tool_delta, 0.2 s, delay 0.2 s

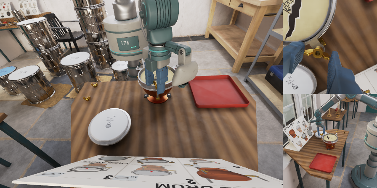R 36 319 378, 0 100 0, 60 0 -80, 47. Base. Camera 476, -7 66 75, 99 10 0

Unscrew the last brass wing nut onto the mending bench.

R508496499500500500485 B500500500
